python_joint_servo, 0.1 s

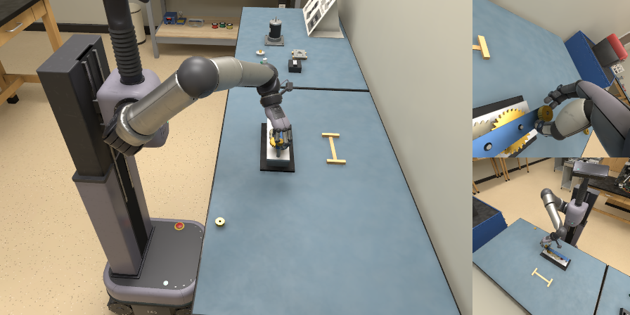R joints 136 10 51 98 106 87 -50, 488 -42 101, 0 0 -100, 46 -89 0, 30, tips 12 18 104, 20 61 105, 5 61 105, -9 34 55. Torso joints 675. Base. Camera 414 -879 770, -5 75 -66, 100 8 0
arm.servo_j([2.376, 0.176, 0.882, 1.708, 1.851, 1.512, -0.864])
arm.gripper.move(0.030)
arm.move_thumb(0.012, 0.018, 0.104)
arm.move_index(0.020, 0.061, 0.105)
arm.move_middle(0.005, 0.061, 0.105)
arm.move_ring(-0.009, 0.034, 0.055)
torso.move(0.675)
base.move(0.000, 0.000, 0.000)

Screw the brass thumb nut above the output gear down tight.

arm.servo_j([2.433, 0.384, 0.898, 1.962, 1.579, 1.232, -1.261])
arm.move_middle(0.005, 0.060, 0.105)
